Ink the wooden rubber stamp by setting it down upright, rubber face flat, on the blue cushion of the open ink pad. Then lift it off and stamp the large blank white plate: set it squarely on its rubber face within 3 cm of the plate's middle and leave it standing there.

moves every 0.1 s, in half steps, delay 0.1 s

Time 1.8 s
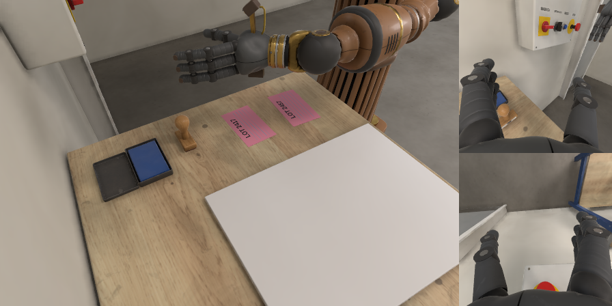C547 R421571506500600500546500411126t500425645i523574647m500574647r477574647e493541543 L485578398404507527528504596126t500576645i523426647m500426647r477426647e612571429

hold
Li500498499r500498499
Li500490495r500490495
L500498500i500486493r500486493
Li500480489r500480489
Li500484491r500484491
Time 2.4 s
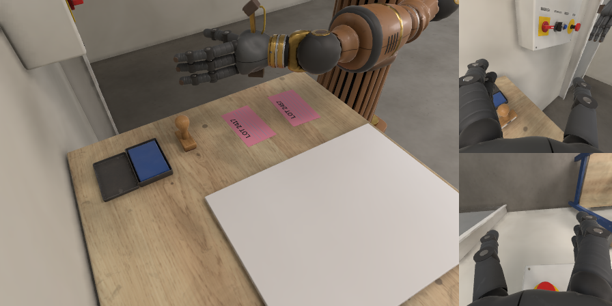C547 R421571506500600500546500411126t500425645i523574647m500574647r477574647e493541543 L485578398404507527528504596126t500576645i523413640m500426647r477413640e612571429

R502498501 Li500487491r500487491
Li500491492r500491492
hold
Lt500499500m500501500
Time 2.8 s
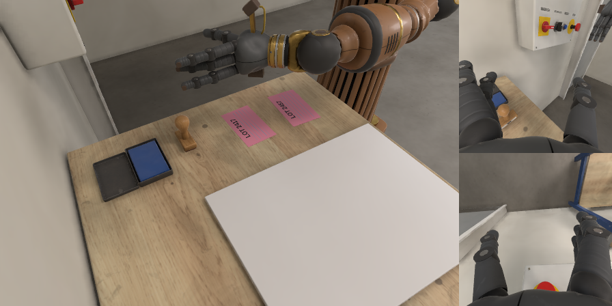C547 R421571506500600500546500411126t500425645i523574647m500574647r477574647e493541543 L485578398404507527528504596126t500576645i523400631m500426647r477400631e612571429

L500502500500498497500t500491500m500509500
L500504500499496492500t500488500m500512500
L497508500500492484500t500489500m500511500
L496512499501486480500t500491499m500511499
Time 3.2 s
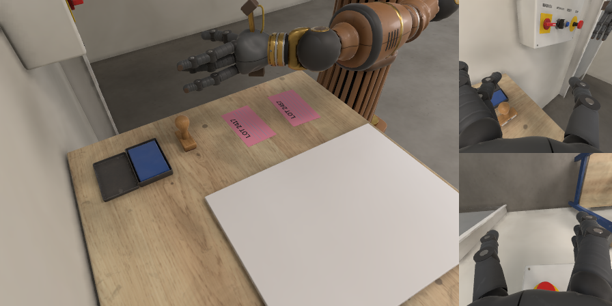C547 R421571506500600500546500411126t500425645i523574647m500574647r477574647e493541543 L484580398404513524525502597111t500565645i523398629m500437647r477398629e613571429

L497516497501482477500t500492500m500511500
L497518497501476474500t500493500m500511500
L497520497501472477500t500494500m500512500
L498520496501470480500t500493500m500512500
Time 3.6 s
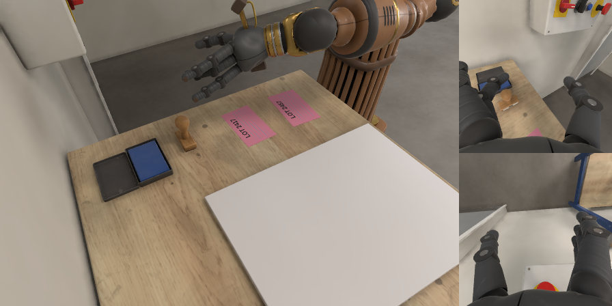C547 R421571506500600500546500411126t500425645i523574647m500574647r477574647e493541543 L483584397405530508507498600090t500558646i523398629m500450647r477398629e614574433

L498520496501470480500t500493499m500512500
L500518497503468481500t500492499m500505500
L501518496503466484500t500491500m500505500
L501518496502466486500t500491500
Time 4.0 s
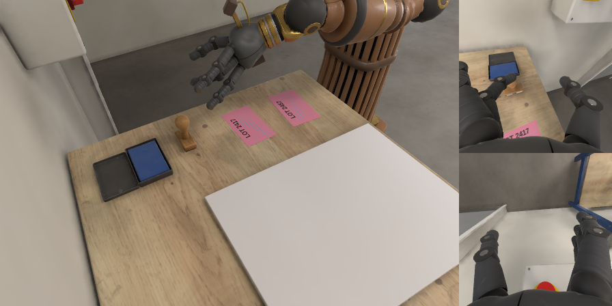C547 R421571506500600500546500411126t500425645i523574647m500574647r477574647e493541543 L483589395410542486483496598073t500550645i523398629m500460647r477398629e611577441

L501518498502466488500t500491500
L501516498502464488500t500498500i500500501m500507499r500500501
L503514497503464490500t500487499i500502502m500524495r500502502
L507512498502464491500t500499500i500500501m500501500r500500501
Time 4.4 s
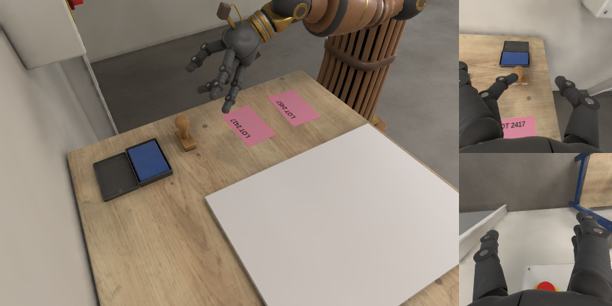C547 R421571506500600500546500411126t500425645i523574647m500574647r477574647e493541543 L484593394421550465457496590057t500543645i523397629m500468646r477397629e606580452

L506512500502464491500t500487498i500503503m500511498r500503503
R500498500 L503512500502464491500t500501500i500499499m500487502r500499499
R497500500 L498512499502466491500
L500512500501468493500
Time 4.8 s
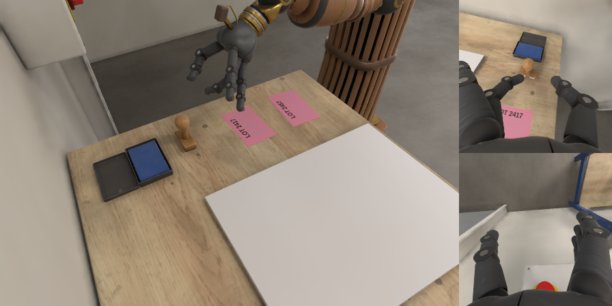C547 R421571506500600500546500411126t500425645i523574647m500574647r477574647e493541543 L485596393436555447435498576052t500537645i523400631m500467646r477400631e597580463

L503508500500474494500i500497497r500497497
L504504501498480496500
L504502501500488497500
L506500500
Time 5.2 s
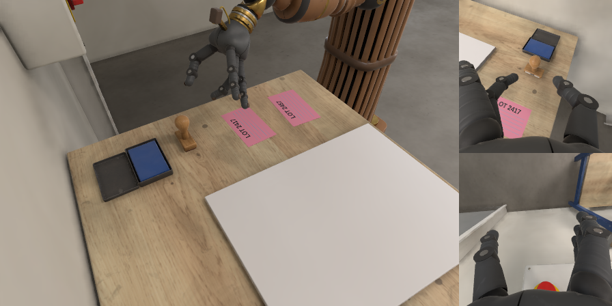C547 R421571506500600500546500411126t500425645i523574647m500574647r477574647e493541543 L486597393446557438424500565059t500539645i523400632m500463646r477400632e592580468

R501500498 L504500498
hold
Lt500499500i500497498m500501500r500497498
L494504495t500495500m500505500
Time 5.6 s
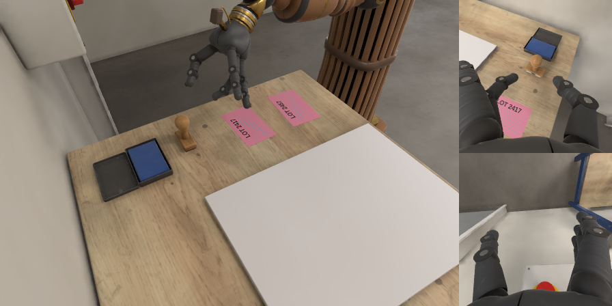C547 R421571506500600500546500411126t500425645i523574647m500574647r477574647e493541543 L486597393447557438424500565059t500539645i523400631m500463646r477400631e592580468

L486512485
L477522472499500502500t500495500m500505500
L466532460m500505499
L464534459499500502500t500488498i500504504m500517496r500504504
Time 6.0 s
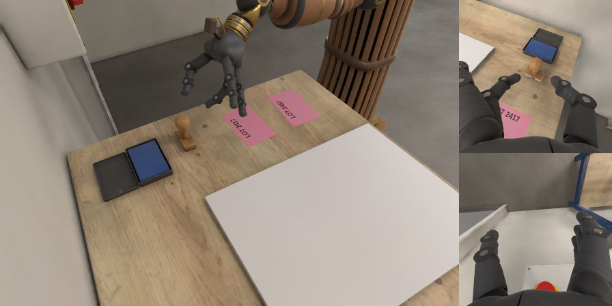C547 R421571506500600500546500411126t500425645i523574647m500574647r477574647e493541543 L481602387447557437424500565049t500535645i523398629m500468646r477398629e588578463

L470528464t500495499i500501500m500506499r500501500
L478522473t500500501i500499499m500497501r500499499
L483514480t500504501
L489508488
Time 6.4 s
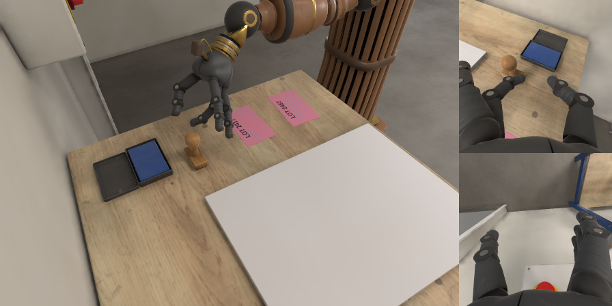C547 R421571506500600500546500411126t500425645i523574647m500574647r477574647e493541543 L475608381446556437424500565043t500531645i523398629m500471646r477398629e583575457

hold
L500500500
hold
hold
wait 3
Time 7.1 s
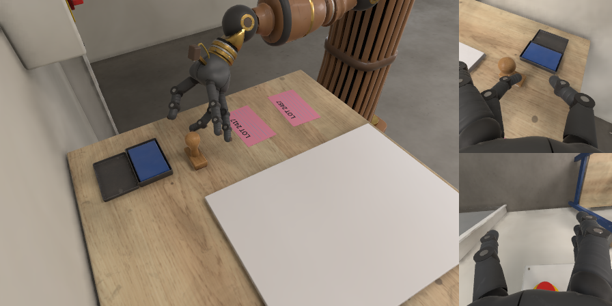C547 R421571506500600500546500411126t500425645i523574647m500574647r477574647e493541543 L475608380446556437424500565047t500533645i523397629m500469646r477397629e582575456

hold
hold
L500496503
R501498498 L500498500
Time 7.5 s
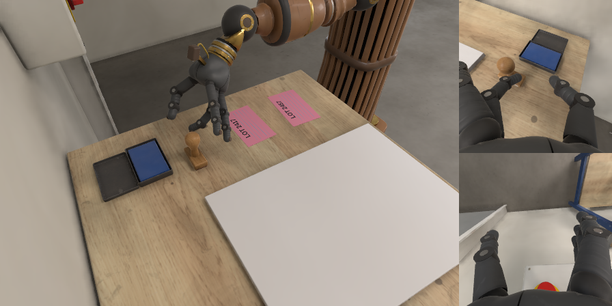C547 R421571506500600500546500411126t500425645i523574647m500574647r477574647e493541543 L474608380446556437424500565047t500533645i523397629m500469646r477397629e582575456

L504496501
L516486509
L529476512
L549474486
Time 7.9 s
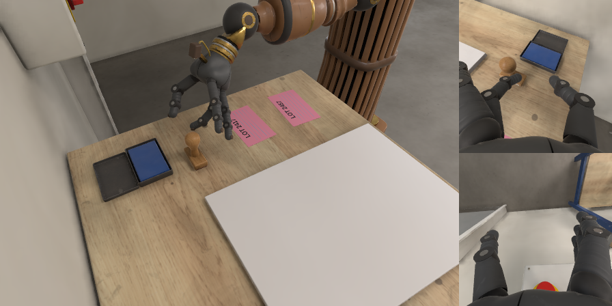C547 R421571506500600500546500411126t500425645i523574647m500574647r477574647e493541543 L477606381446556437424500565047t500533645i523397629m500469646r477397629e585577458

L553480453
L525502440
R500500497 L495522441
L482524456
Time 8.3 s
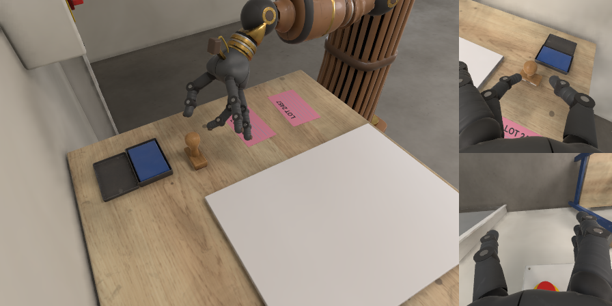C547 R421571506500600500546500411126t500425645i523574647m500574647r477574647e493541543 L484604372446556437424500565047t500533645i523397629m500469646r477397629e590576449

L481518476
L491508492
L500500500499500502500
hold
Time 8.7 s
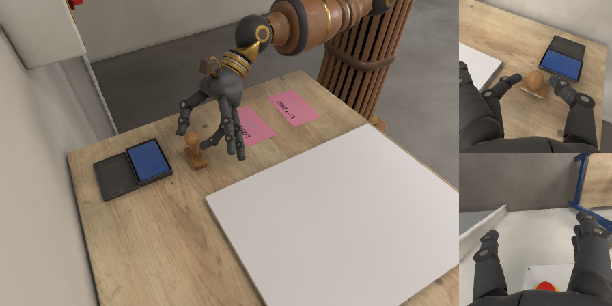C547 R420571506500600500546500411126t500425645i523574647m500574647r477574647e493541543 L481608367446556437424500565047t500533645i523397629m500469646r477397629e587574446

hold
hold
Lt500499500
Lt500495500m500505500
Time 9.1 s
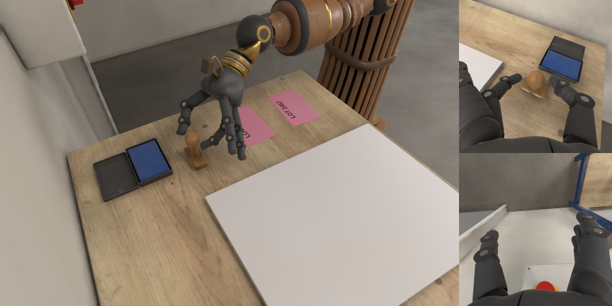C547 R421571506500600500546500411126t500425645i523574647m500574647r477574647e493541543 L481608367446556437424500565047t500533645i523397629m500469646r477397629e587574446

hold
Lt500495500
Lt500495500m500504500
Lt500495500m500504500
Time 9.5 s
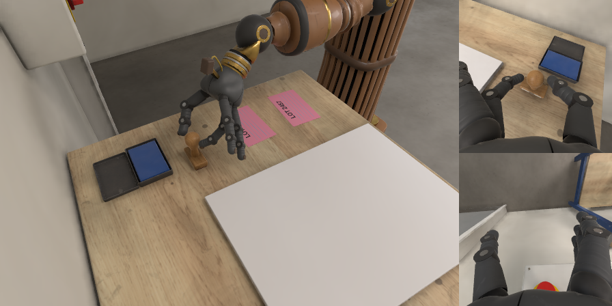C547 R421571506500600500546500411126t500425645i523574647m500574647r477574647e493541543 L481608367446556437424500565038t500528645i523397629m500473646r477397629e587574446

Lt500495500m500504500
Lt500495500m500504500
Lt500495500m500504500
Lt500495500m500504500
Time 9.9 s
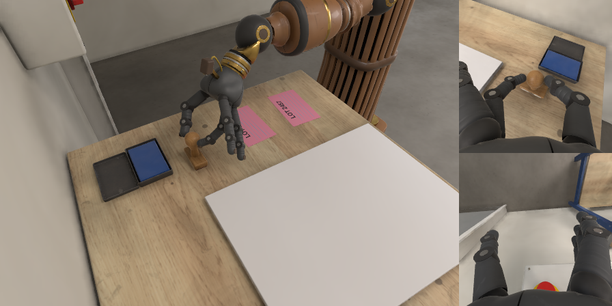C547 R420571506500600500546500411126t500425645i523574647m500574647r477574647e493541543 L481608367446556437424500565029t500523645i523397629m500477646r477397629e587574446

R502498501 L503498500t500494498i500501501m500510497r500501501
Lt500484494i500506505m500525490r500506505
R500500500 L500500500t500475488m500538480
R499500502 L496490502t500473486i500506505m500540477r500506505
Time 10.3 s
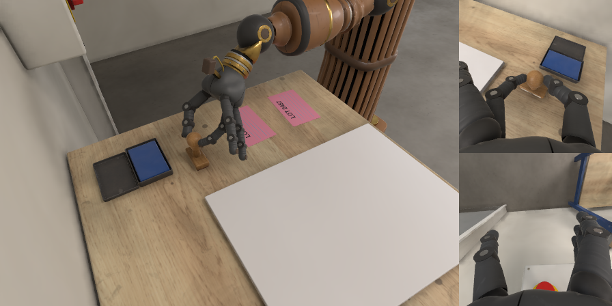C547 R421571506500600500546500411126t500425645i523574647m500574647r477574647e493541543 L482608367446556437424500565024t500521645i523400631m500480646r477400631e588574446

L496476502t500471485i500506505m500541476r500506505
L492460501i500506505m500542475r500506505
L484444500t500471486i500507505r500507505
L462452499t500471485i500507504m500543473r500507504
